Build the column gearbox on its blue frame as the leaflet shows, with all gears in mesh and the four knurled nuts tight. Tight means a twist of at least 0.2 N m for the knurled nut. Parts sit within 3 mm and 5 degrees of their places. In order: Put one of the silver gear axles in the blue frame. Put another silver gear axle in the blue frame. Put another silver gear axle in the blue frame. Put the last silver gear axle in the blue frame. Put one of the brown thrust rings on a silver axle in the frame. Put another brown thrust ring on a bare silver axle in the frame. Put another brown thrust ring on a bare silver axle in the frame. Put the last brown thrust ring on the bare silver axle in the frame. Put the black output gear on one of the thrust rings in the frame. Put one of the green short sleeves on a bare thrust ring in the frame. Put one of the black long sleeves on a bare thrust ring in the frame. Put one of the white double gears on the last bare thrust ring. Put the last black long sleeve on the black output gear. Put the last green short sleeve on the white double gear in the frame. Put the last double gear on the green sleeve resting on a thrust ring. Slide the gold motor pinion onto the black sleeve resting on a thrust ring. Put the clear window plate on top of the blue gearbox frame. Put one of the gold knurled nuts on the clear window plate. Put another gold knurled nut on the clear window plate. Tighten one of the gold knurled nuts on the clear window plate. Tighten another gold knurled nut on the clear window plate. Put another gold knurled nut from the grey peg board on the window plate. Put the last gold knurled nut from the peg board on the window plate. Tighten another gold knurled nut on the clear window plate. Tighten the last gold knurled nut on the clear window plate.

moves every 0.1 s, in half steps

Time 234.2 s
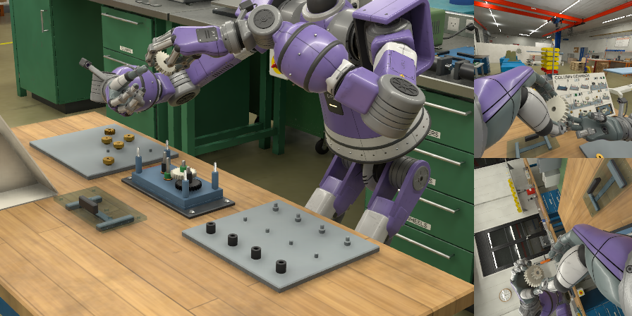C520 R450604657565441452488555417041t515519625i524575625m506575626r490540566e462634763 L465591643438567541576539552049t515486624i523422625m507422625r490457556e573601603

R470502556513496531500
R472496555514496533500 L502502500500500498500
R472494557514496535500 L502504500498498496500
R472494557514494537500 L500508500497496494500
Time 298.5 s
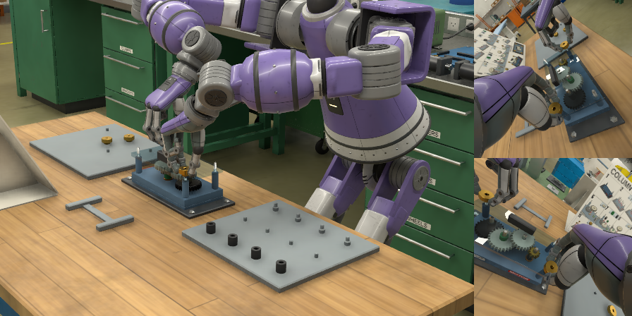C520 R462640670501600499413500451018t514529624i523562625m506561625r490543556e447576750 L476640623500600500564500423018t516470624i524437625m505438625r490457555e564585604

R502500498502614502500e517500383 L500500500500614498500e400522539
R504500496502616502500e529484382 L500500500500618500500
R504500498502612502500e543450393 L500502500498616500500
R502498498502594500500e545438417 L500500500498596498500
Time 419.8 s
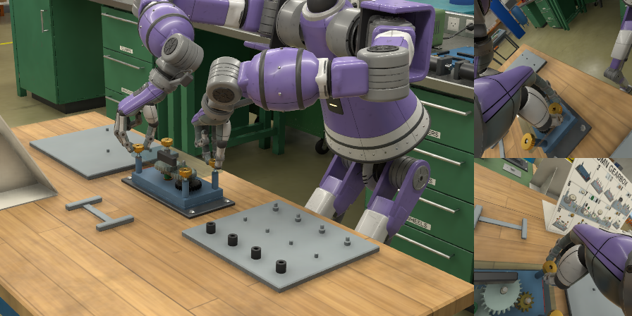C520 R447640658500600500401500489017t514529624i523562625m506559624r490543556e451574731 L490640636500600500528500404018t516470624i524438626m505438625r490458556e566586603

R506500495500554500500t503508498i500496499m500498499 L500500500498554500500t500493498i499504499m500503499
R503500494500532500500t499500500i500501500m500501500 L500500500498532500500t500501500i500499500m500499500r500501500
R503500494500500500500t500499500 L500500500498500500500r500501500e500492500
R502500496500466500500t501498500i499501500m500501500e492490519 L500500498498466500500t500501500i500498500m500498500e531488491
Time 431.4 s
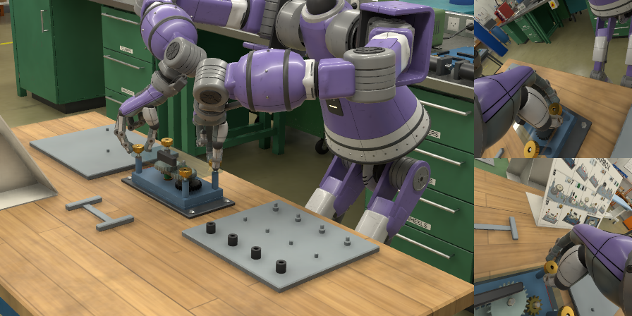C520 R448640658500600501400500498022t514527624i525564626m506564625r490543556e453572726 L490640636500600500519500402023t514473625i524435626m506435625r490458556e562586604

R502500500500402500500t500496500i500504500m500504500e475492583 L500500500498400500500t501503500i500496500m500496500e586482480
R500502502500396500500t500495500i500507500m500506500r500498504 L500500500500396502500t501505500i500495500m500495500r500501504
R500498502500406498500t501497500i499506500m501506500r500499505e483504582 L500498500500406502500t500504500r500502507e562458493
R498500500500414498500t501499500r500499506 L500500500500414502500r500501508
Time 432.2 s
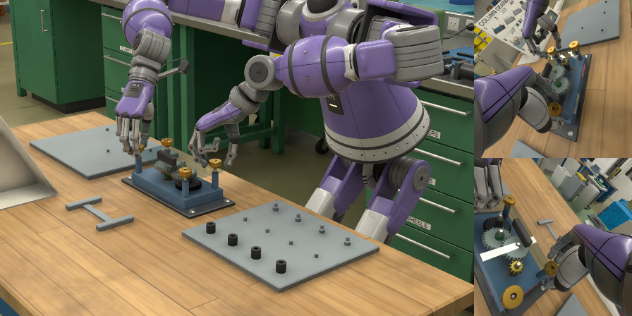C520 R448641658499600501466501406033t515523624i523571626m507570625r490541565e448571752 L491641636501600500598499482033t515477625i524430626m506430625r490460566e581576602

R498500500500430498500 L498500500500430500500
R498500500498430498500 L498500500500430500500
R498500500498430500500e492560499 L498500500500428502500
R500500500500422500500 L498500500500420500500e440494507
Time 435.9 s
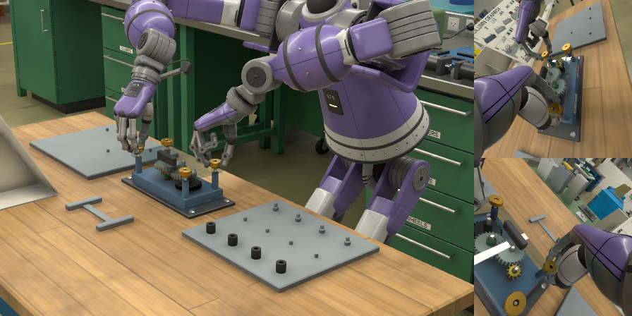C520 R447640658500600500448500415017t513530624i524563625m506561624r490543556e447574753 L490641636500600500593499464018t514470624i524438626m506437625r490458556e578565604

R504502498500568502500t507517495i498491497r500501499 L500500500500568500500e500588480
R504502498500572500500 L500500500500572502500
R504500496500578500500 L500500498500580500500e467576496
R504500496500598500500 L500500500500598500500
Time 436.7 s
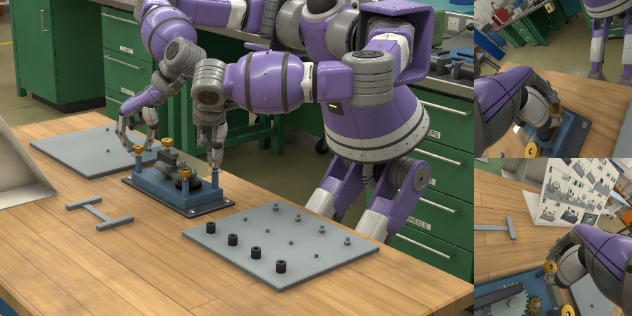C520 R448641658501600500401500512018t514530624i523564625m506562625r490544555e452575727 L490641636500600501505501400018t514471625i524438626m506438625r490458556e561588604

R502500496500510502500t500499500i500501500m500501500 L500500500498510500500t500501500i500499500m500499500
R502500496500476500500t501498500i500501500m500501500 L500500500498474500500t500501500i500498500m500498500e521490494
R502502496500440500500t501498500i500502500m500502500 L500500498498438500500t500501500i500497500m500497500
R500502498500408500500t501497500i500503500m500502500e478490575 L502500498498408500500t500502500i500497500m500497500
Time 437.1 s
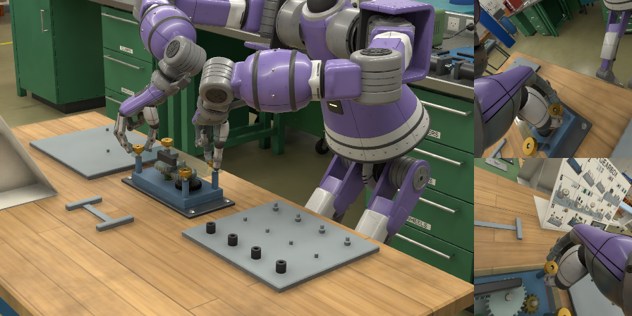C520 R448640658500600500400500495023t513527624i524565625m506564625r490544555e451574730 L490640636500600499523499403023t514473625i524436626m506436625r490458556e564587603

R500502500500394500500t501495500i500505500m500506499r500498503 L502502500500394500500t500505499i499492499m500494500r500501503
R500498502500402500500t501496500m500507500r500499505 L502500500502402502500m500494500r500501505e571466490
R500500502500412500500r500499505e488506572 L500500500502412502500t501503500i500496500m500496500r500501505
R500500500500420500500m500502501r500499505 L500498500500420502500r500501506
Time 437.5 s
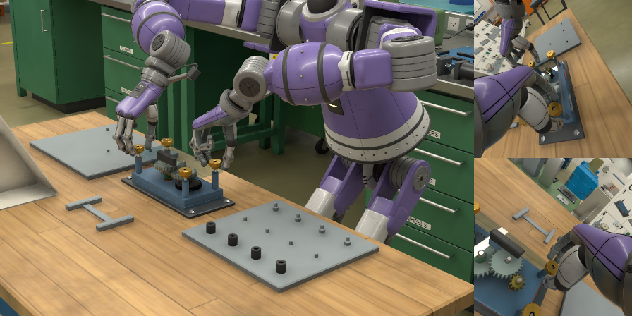C520 R448641658499600501434500425033t514523624i524570625m506571625r490542560e448574746 L490641635500600499585499448034t515478624i524429625m506429625r490459561e579580601

R498498500500422498500r500499505e499492546 L500498502500422502500t501500500i500501500r500501505e516476502
R498502502500424498500r500499505 L502502504502424500500t500499500r500501504
R498498500498428498500r500499503 L500500502502428500500e496508498
R496498500498428498500r500499502 L498498500500428500500r500500501
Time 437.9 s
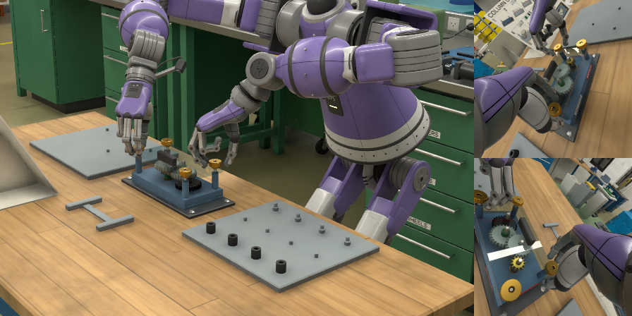C520 R448641658500600501484501401033t514523624i524570625m506571625r490541565e447574754 L491641636501600500600499500033t515477624i524430625m506429625r490460565e581577601

R496500500500426500500e498518500 L498500500500426500500r500500501
R498500500500426500500 L498498500500424500500
R500500498500420500500 L500500500500418500500
R500504500500414500500e497544456 L500504500500416500500
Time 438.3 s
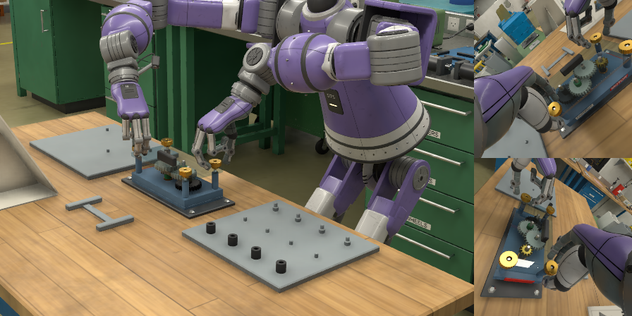C520 R448641658499600501532501405033t514523624i524570625m506571625r490540566e447581752 L491640636500600501588499548033t515477624i524430625m506429625r490460566e572578602

R500500498500404500500 L498502500498406500500
R500500498500392500500 L498502500500392498500e393502534
R500500498500384500500 L500502500500384498500e392488544
R500500500500380500500 L500502502500382496500e394454558
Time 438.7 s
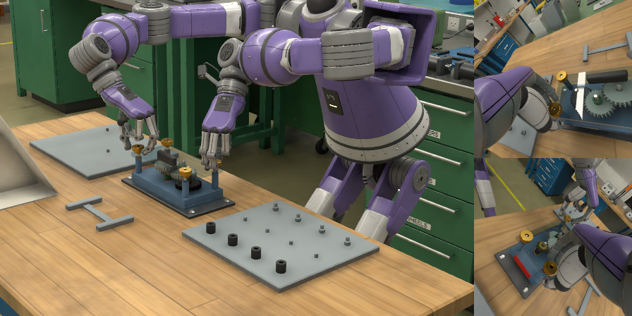C520 R447641658500600499589500454033t514523624i524570625m506571625r490540566e449588734 L490641636499600501530499596033t515477624i524430625m506429625r490460566e552578609

R502500500502394500500 L500500502500396496500e414432564
R502498500502414502500 L500496500498412498500e438436557
R500500500502442504500t501505500i500496500m500495500 L502500500500438498500t500495500i500504500m500505500e464468536
R500498500502462504500 L500498500500462498500
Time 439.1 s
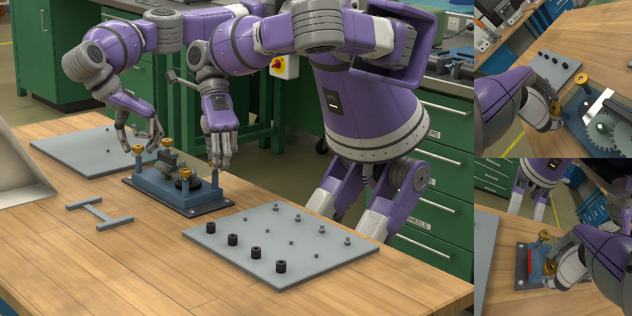C520 R448641658501600499599499516032t515523624i524570625m506570626r490540566e458588714 L490641636500600500467500594031t515476624i524430625m506430625r490460566e538567619

R500498500502480502500i500495500m500495500 L500498500500482498500t500495500i500504500m500505500e489492511
R498500500502494502500t500504500i500495500m500495500 L500500500500494500500t500495500i500504500m500505500
Rt500499500i500495500m500495500 Lt500501500i500504500m500505500
Ri500495500m500495500 Lt500501500i500504500m500505500
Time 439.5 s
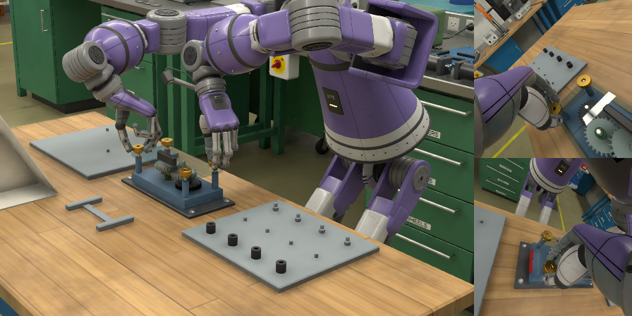C520 R448640658501600499597500525022t515527624i524564626m506563626r490540566e460588710 L490640636500600500459500591022t515473625i524435625m506436626r490460566e537566621

Ri500501500m500494500 Lt500496499i500501500m500501499
R498502500500512502500t500501500i500499500m500499500 L500502502500514500500t501488497i499504499m500504498r500500498
R498502500500536502500t500508499i499495499m500497498r500500499 L500502502500536500500t502481495i499507498m500507497r500500497
R498502502500566500500t501515496i499491497m500494496r500500497 L500500500500566500500t502481494i499509497m500508496
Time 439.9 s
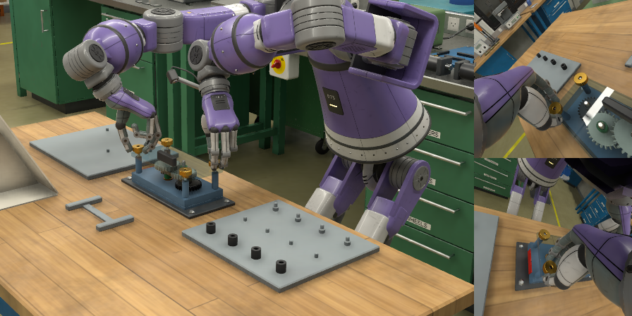C520 R448641658499600500600501508020t515528624i524563626m506562626r490540566e457588714 L490641636500600500475500597019t515470624i524436626m506437625r490460564e538565620

R498502502500596500500t502519494i498489496m500490495e448496610 L500500498500594500500i499510497m500509497r500500497e553478470
R498500500498614500500i498490497r500500497 L500500498500612500500r500500497
R498500502498618500500i498490497r500500497e464486629 L500500500500616500500t501481494m500508497e588490458
R498500502498618498500m499490496 L500500500500616500500r500500497
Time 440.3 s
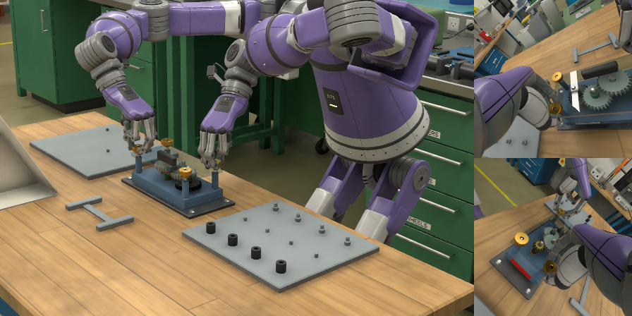C520 R447641658498600501574502432018t514529624i524563625m507561625r490540562e448586738 L491641636500600500554500584018t515470624i524436625m506438625r490460561e553562612

R500500502498608498500t503517495r500500497e488468594 L500500500500606500500e598506461
R500500502496600498500r500500497e497448569 L500500502502598500500r500499497
R502500502496586498500 L500498502502584500500
R502500502498574498500r500501497 L500498502500572502500e551500490
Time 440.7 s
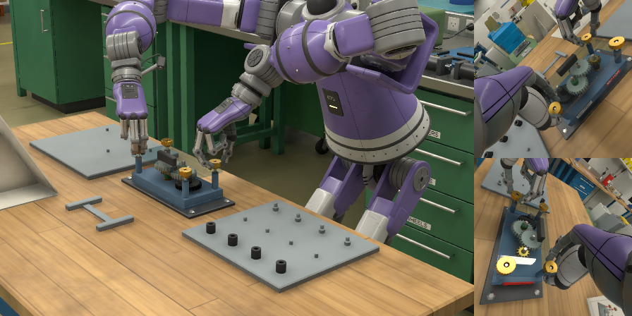C520 R447641658499600500514501401018t515529624i524562625m506561625r490540558e447577753 L491641635500600500595500531018t514469624i524436625m506438625r490459558e572564606

R502500502500568498500 L500500502500568500500t503483495r500499498
R502500502500564500500e504476500 L500500502502564500500e521480504
R504500502500560500500r500501499e498512500 L500500502502560500500
R504500502498558500500e494532499 L500500502500556500500r500498499e506502499
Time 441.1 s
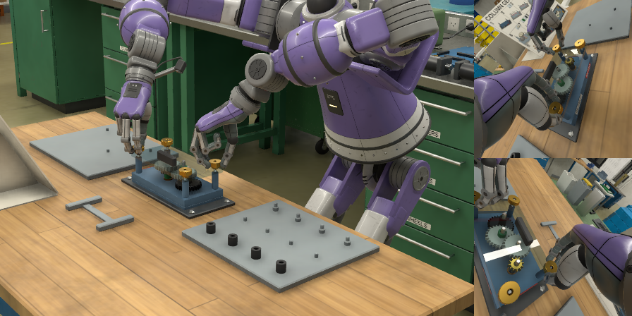C520 R447641658500600501473501404018t515529624i524562625m506561625r490541557e448572753 L490641635500600500599500489018t514470624i524436625m506438625r490458556e577560606

R502500500498558500500e495534490 L500500502500556500500e512540485
R504500500500564500500r499502499 L500500504500562500500e512574477
R504500500500570500500 L500500504502568500500e504592477
R504500500500572502500 L500500504502572500500
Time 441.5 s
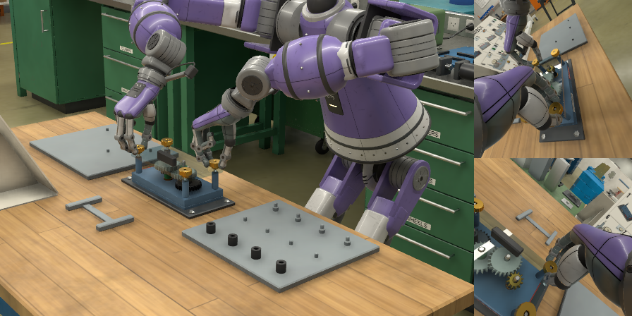C520 R447641658500600500428500431018t514529624i524562625m506561625r489544555e447576749 L490641635500600500581500442018t514470624i524436625m506438625r490456555e578573602

R504500500500582500500 L502500502500584498500e463576496
R504500498500598500500 L502500502498600498500
R504500498500604502500 L502500502500604500500
R504498498500588502500e523498419 L502500502502588500500
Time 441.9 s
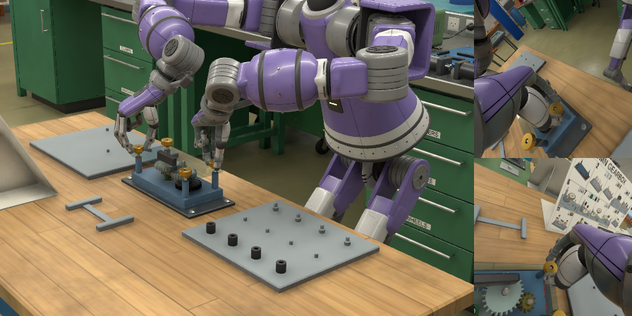C520 R447641658500600500400500492018t514529624i524562625m506561625r489544555e450576733 L490641635499600500526500403018t515470624i524436625m506438625r490456555e567585603

R504498498500564500500t502510497i499495498m500495498 L502500502500564498500t502490497i499506498m500504498e441506514
R504498498500540500500t500501500i500499500m500499500 L502498502500542498500t500499500i500501500m500501500
R504498498500510500500t500499500i500501500m500501500 L502498502498510498500t500501500i500499500m500499500
R504500498500476502500t501498500i500501500m500501500 L504500500498474498500t500501500i500498500m500498500
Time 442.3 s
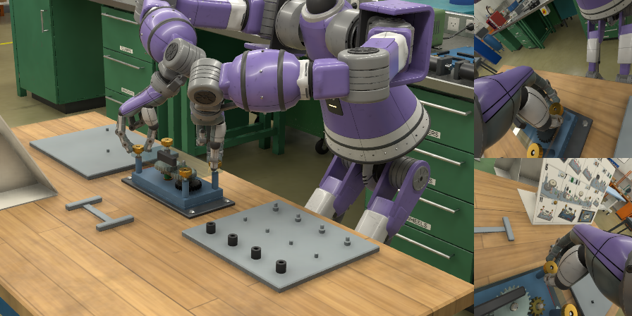C520 R448641658500600500401500512021t513527624i524563626m506563626r489544555e453575725 L490641636500600500506500400021t514473625i524436625m506437625r490456555e559587605

R502500498500440500500t501498500i500502500m500501500 L504500500498440500500t500501500i500497500m500497500e555490484
R502500500500408500500t501497500i500503500m500502499e478488575 L502500500500410500500t501502500i500497500m500497500
R502500502500396500500t500496500i500506500m500507499r500498503 L502500500500396500500t501505500i500495500m500493500r500502503
R502500502500406500500m501508499r501497506 L502500500500404500500t500504500r500503506e566462493
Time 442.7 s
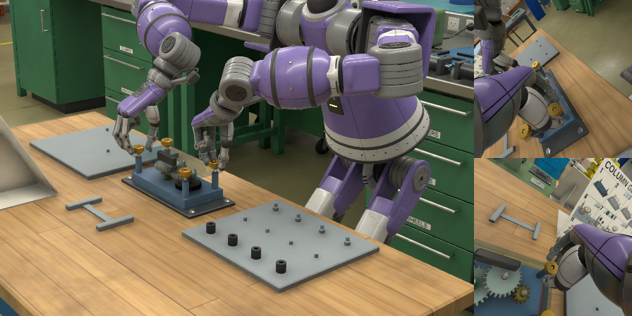C520 R448641658500600501410500457027t515525624i524567626m505566625r489543556e449574739 L491641636501600499557499418027t515474625i524432625m506433625r490457556e573583602

R498500500500414498500r501498507 L500500500500412502500m500496500r500502507
R498500500500420498500m501502500r501498506 L500498500500420502500r500502506
R498502502500424498500t501500500m500499500r500499505e497500549 L502502502502424502500r500501505e518484500
R500500500498428498500 L500500502500428500500
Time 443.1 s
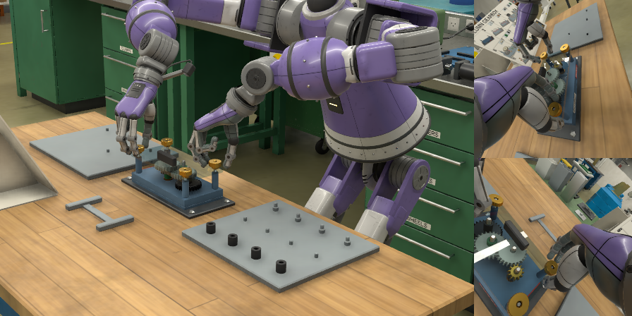C520 R448641658500600501450501413033t514523624i524570625m506572625r490540564e447574751 L491641636501600500594499466033t515477625i524430625m506429625r490460564e581576602

R498500500498430498500e500500518 L500500502500428500500r500500502e500514498
R498500500500428498500r500500501 L498498500500428502500
R498498500500428500500 L498498498500426502500
R498498500498426500500e495530494 L498496500500426500500
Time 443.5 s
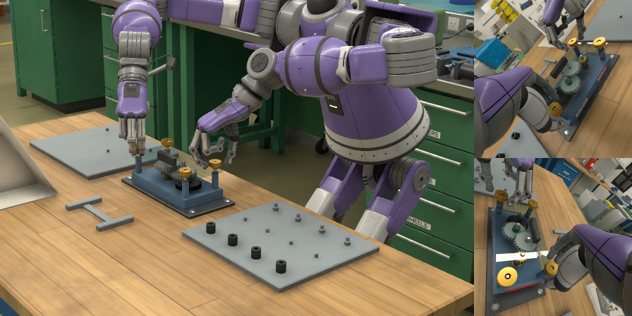C520 R448640658499600501501501400032t515523624i524570625m506571625r490540566e447576754 L491641636500600500598500518033t515477625i524430625m506429625r490460566e578579601

R498502500500420500500 L498500502500420500500
R500500498500414500500 L500502502500414500500
R500500498500406500500e503538439 L498502500500406500500e408492520
R500502500500394500500 L500502500500394498500
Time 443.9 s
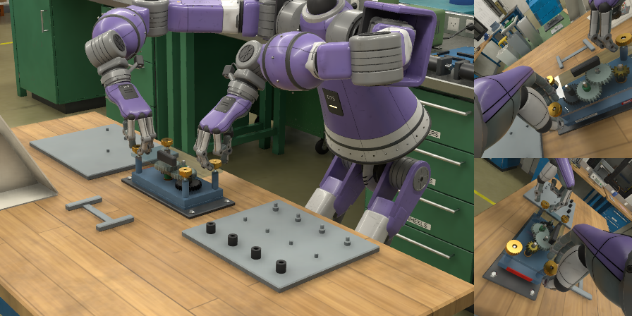C520 R447640658499600500566501425032t515523624i524570625m506571625r490540566e447585747 L490640636499600501562500578033t514477625i524430625m506429625r490460566e564579604

R500500498500388500500 L500502500500388496500e390494544
R500504500502382500500 L500504502500382496500t501500500e391468556
R500500498502390500500 L500502500500390498500e412432562
R502500500502408502500 L500498500498408498500e432434560
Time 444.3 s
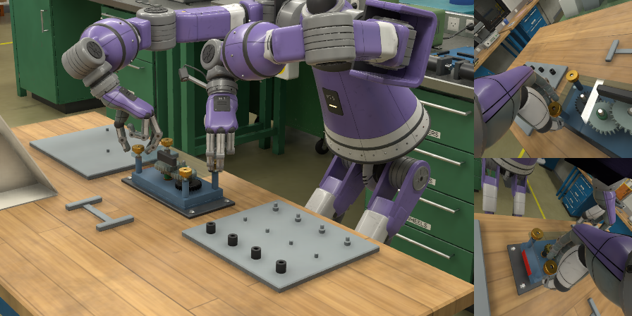C520 R447641658501600499600499497032t515523624i524570625m506571625r490540566e453589723 L490641636499600500485500599033t515477625i524430625m506429625r490460566e543572614

R502498500502432502500t500503501i500495500m500496501 L500496500500432498500t500494500i499505500m500504500e457452545
R500500500502460504500t500504501 L502500502500460498500
R500500500502478504500t500504500i500494500m500495500 L500500500500478498500t500494500i500505500m500505500
Rt500506500i500494500m500494500 Lt500495500i500505500m500505500
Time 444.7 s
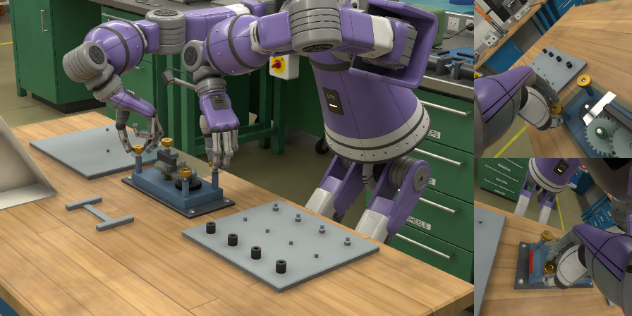C520 R448641658501600499597500524024t515526625i524564626m506566626r490540566e459588711 L490641636500600500459500591023t515472625i524434625m506434625r490460566e537567621

Rt500506500i500494500m500494500 L500500500500498500500t500500499i500505500m500505500
Rt500501500i500499500m500495500 Li500501500m500505500
Rt500503499i499497499m500498499 Lt500496499i500502499m500501500
R498500500500508500500t501510497i499494498m500496498r500500499 L498500502500510500500t501487497i499505498m500502498r500500499
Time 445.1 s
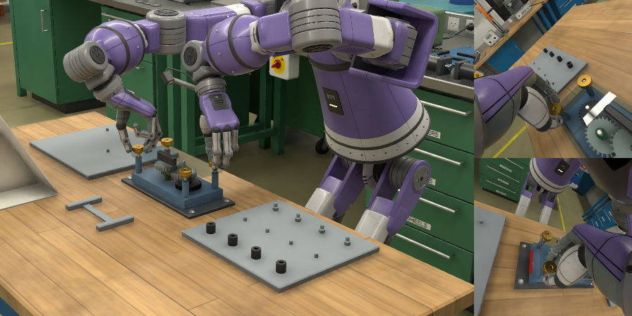C520 R448641658500600500597500524021t515527625i524563626m506562626r490540566e459588711 L490641636500600500459500591021t515472624i524436625m506437626r490460566e537567621

R498500500500530500500t501516495i498491497m500494497r500500497 L498500502500532500500t502481495i499508497m500505497r500500497
R498500500500560500500t501516496 L500500500500560500500t502485496i499507498e529482485
R498500500500588500500t502516495i498490497m500493497r500500497e451496600 L502500498500588500500t501487497i499508498r500500497
R500500502498610500500t503518495i498489497m499492497r500500497 L502500500500608500500t501486496r500500497e570478462
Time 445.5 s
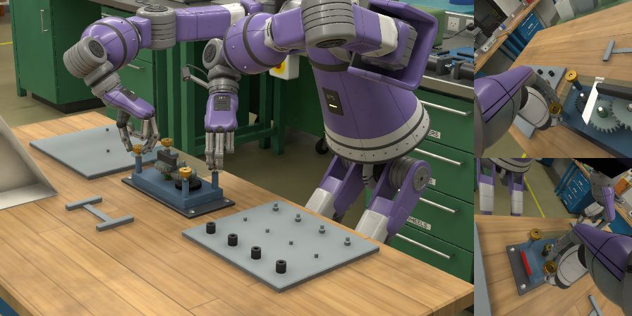C520 R447641658499600500597501474018t513529624i524562626m506562625r490540562e453588723 L490641636500600500510500600018t515470624i524436625m506437625r490460562e543564617

R500500502498618500500t504519494i498488496m499491496 L500500500502616500500t501484496i498508498m500506498
R500500502498616500500r500500497 L500500500502614500500t501482494i498510497m500507497r500500497e598496455
R500500500498610498500r500501497 L502500500500610500500t502481494m500508497r500499497
R500500500498604498500t505520494i498489497m500492497e496450573 L502500500500604502500e597508467
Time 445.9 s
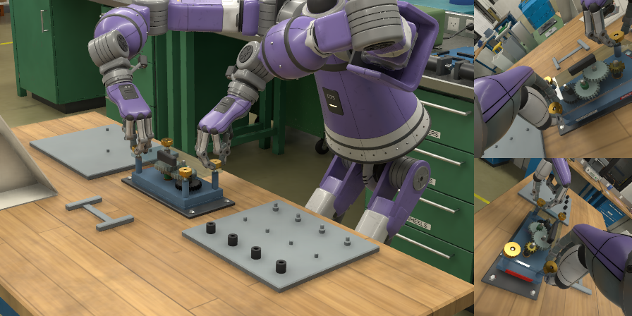C520 R447641658499600501546501411017t513529624i524561625m506561625r490540559e447584748 L491641636501600499580500560018t515469624i524436625m506437625r490459559e563563608

R500500500498590498500 L500500500500588502500t502482494r500499498
R500500502498578500500r500501498 L500500500500576500500
R500500502498570500500 L500500500502570500500r500499498e538492498
R502500502500566500500e506468499 L500500502502566500500
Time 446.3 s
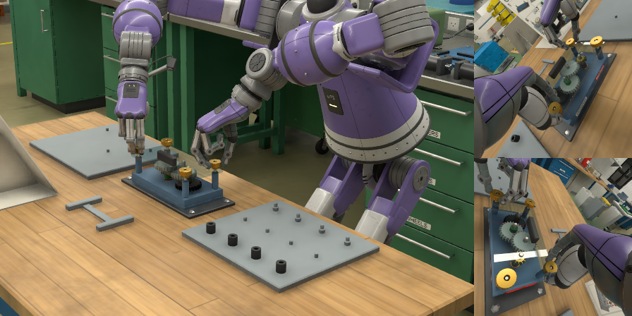C520 R448641658500600500491500400017t514529624i524562626m506562625r490542557e448573754 L491641636500600500600500508018t515469624i524436625m506437625r490458557e575563605

R502500502500562500500t505520494r500501499e500500500 L502500502500562500500
R502500500500560500500 L500500500500558500500e508500499
R500500500500558500500 L500500500500556500500e511536487
R502500500500560500500 L500498502500560500500e510570479
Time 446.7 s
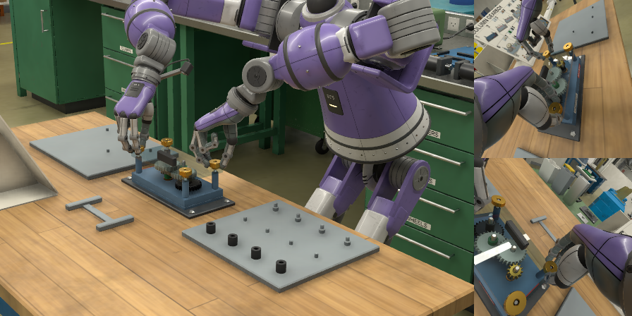C520 R448640658500600500449500414017t514530624i525562626m506562625r490543556e448572752 L491641636500600499594499465018t515469624i524436625m506437625r490458556e578564605

R502500500500568500500 L498500502500568500500e504590477
R502500500502572500500 L500500502502572502500
R502500498502580500500 L500500500502582500500e467576496
R502500500502598500500 L500500502500598500500
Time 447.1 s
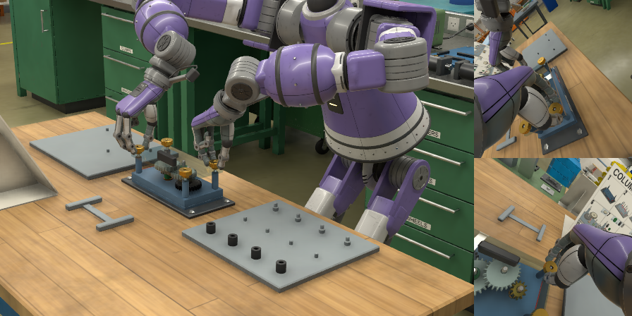C520 R448640658501600500411501454017t514529624i525562626m506562625r490543556e449571742 L490641635500600500560500420018t516470624i524437625m506437625r490458556e575581602

R502500498502604502500 L500500502500604500500
R502500500502592502500 L500500502500592500500
R502500500502566502500t504512497i498493498m500495498 L500500502500566500500t500489497i499506498m500504498r500499500e443506514
R502500500502542500500t501502500i500499500m500499500e512504462 L502500502498540500500t499498500i500501500m500501500r500499500
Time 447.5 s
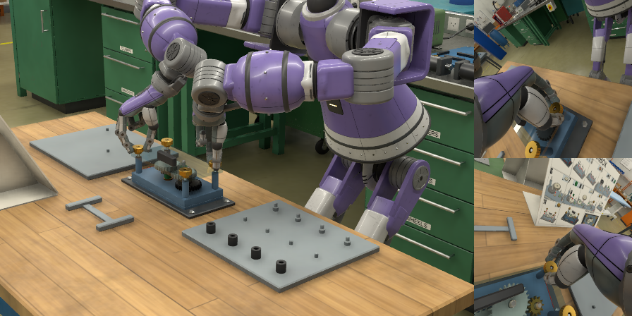C520 R447641658500600500400500508017t514529624i524561626m506562625r490543556e453573726 L490641636499600501509501400018t518470624i524437625m506438624r490458556e561587604

R502498500502514500500t500499500i500501500m500501500 Lt498500500i500499500m500498500r500501500
R502500498502482500500t500499500i500502500m500501500 L502500500498484498500t498501499i500498500m500497500r500501500
R502502500502452500500t500498500i500502500m500502500 L502502500498450498500t498501499i500498500m500497500
R502500500500424500500t500498500i500503500m500502500 L502500500498422500500t498502499i500497500m500497500
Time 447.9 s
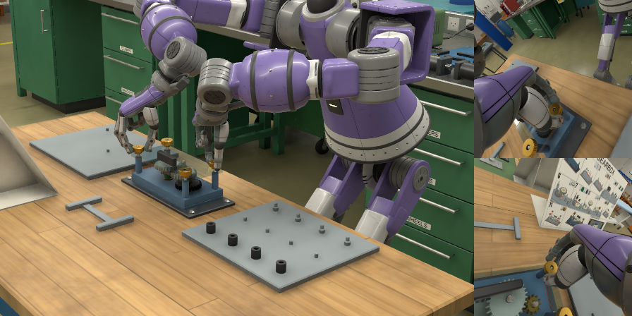C520 R448641658500600501400500491023t514527625i525564626m506565626r490543556e452572728 L490641636500600499526499404023t516473624i524435625m506435625r490458556e563586604

R500500502500408500500t501493499i500508499m500507499r500499503e478494579 L502498500500408500500t499505500i500495500m500495500r500501503e579480483
R500500502500402498500t501495500i499507499m500507499r500499505 L500498500500402500500r500501505
R500498502500406498500t501498500i499504500m501505500r500499505e487502580 L500498500500406502500t500503500r500501508e558458496
R498500502500414500500i499501500m501501500r500499506 L500498500500414502500r500501506
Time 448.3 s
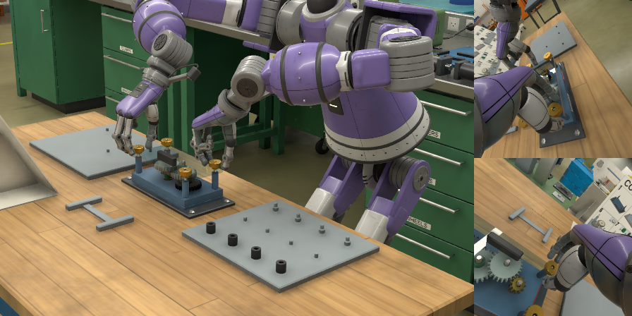C520 R448641658500600501429500429034t515522624i524571626m506572625r490541561e448572745 L491641636501600499582499443032t515477624i524430625m506430625r490460562e578580601

R498500500500422500500r500499505 L500498500500424502500i500499500m500499501r500500505e526456503
R498502500500426498500m500499500r500499504 L502502502500428500500e510474503
R498500500500430498500e501494524 L500500502502430500500e506510495
R498500500498432498500r500500501e501490510 L500500500500430502500e497538494
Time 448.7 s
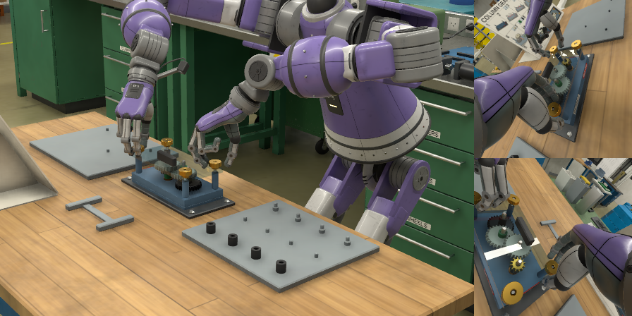C520 R448641658499600501477501403033t515523625i523571626m506571625r490540565e448572753 L491641636501600500600499492033t515477624i524429625m506429626r490459566e581576602

R498496498498430498500i500499500e495522511 L498498498500428502500
R496498498500430500500 L498500500500428500500
R498502500500432500500e491576495 L498500500500430500500
R500502500500432498500 L498500500500432500500
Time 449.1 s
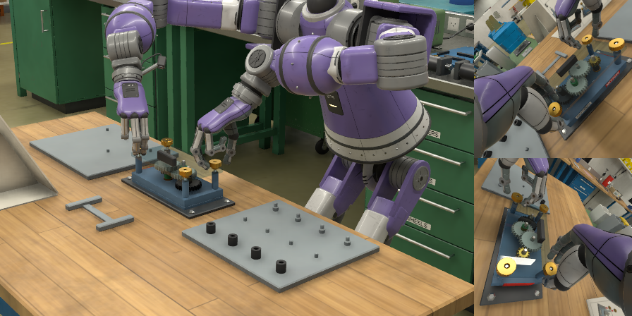C520 R448641658500600500527500404032t515523625i523570626m506570625r490540566e447581753 L491641636500600500590500544033t515477624i524429625m506429626r490459566e575580602

R498502502500438498500t500501500i500499500m500499500 L500500500498438500500m500501500
R500498500498452500500t500505500i500494500m500495500 L500500500498452500500t500496501i500505500m500506500
R500502500500468500500 L500502500500468498500
R502500500500482500500t500505500i500494500m500495500 L500502500500484498500i500505500m500506500
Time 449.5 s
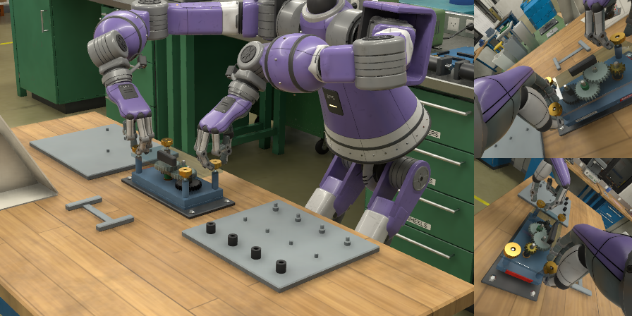C520 R448641658500600500555500417024t515527625i523565626m506566625r490540566e446588749 L490641636500600500572500569025t516474625i524434625m506434626r490459566e566580603

Rt500501500i500494500m500495500 L500500500t500495500i500505500m500506500
R500500500t500500499i500494500m500495500 L500500502500498500500t499494500i500505500m500506500
Ri500498500m500495500 Li500505500m500501499
Rt501507499i500497499m500498499 Lt500496499i499502499m500504498
Rt501515497i499495498m500496498r500500498 Lt501489496i499505498m500507496r500500498
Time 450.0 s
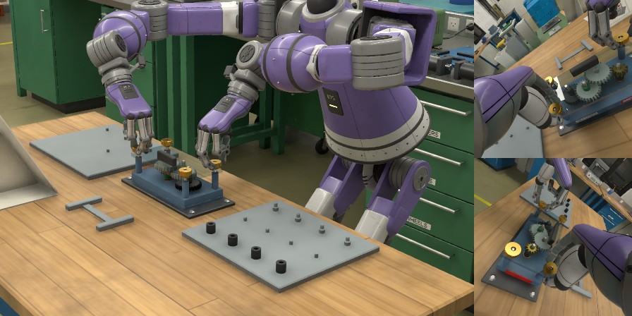C520 R448640658500600499556499417021t515526624i524562626m506562626r490540566e447588748 L490640636500600500571500570020t515471625i524436626m506436626r490459566e565580604

Rt502525493i498489496m499491495r500500497 Lt502480492i498510496m499513495r500500497
Rt504535486i497483493m499485492 Lt503474489i498514495m499516493
Rt504535484i497482492m499483491r500500497 Lt503471488i497516494m499517492r500500497
Rt503536484i497481492m499483492r500500497 Lt504468486i497517493m499518491r500500497
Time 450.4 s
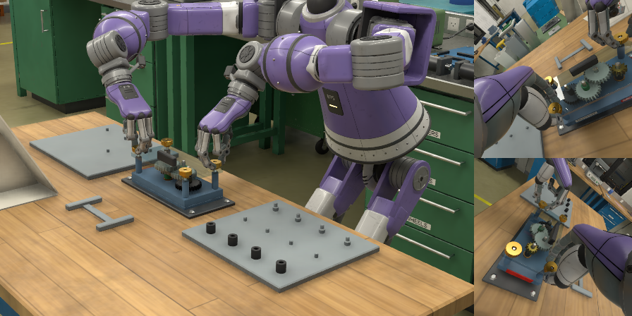C520 R448641658500600500556500417017t516530624i524561625m506562625r490540563e447588748 L490641636500600500571500570017t515469624i524437625m506437625r490459562e565581604

Ri497482493 Lt504471488i497516494m499517492
Rr500500497 Lt504469486i498517494m500518492r500500497
Lt505467485i498518493m501519491
R498500498500506500500 L500498500500508500500r500499497
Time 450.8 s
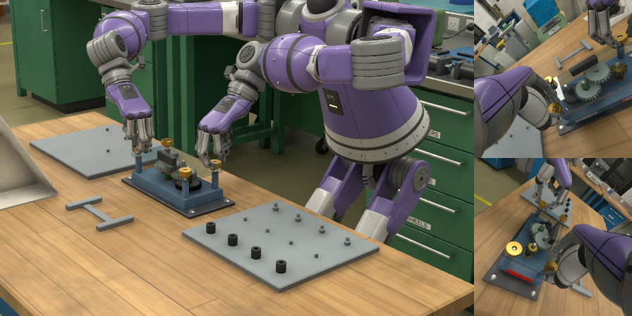C520 R448641658500600500556500417016t516530624i524561625m504562625r490540559e447588748 L491641636500600500571500570017t515469624i525437625m507437625r490459559e565581604

R496500498500516500500r500501498 L498498502500518500500t504467485m498519491
R496500498500532502500 L498500502500532500500
R496500498500546502500 L498500502500546500500i496517494r500499499e541498491
R498500498500552500500t502534484i497481492r500501499 L498498502500552500500
